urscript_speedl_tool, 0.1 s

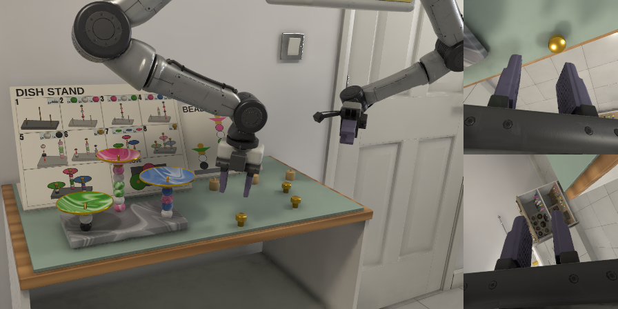R 352 333 1342, -26 44 -86, 13 90 42, 26. L 29 379 1000, -8 99 7, 99 9 -14, 42. Base. Camera 1304, 2 29 96, 100 -5 0

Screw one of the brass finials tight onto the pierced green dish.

speedl(in_tool([0.000, 0.000, 0.000, 0.00, 0.00, 0.00]), a=5) # right
rq_move(186) # right
speedl(in_tool([0.014, 0.047, 0.070, -0.20, -0.15, -0.31]), a=5) # left
rq_move(140) # left
set_base([0.000, 0.000, 0.00])
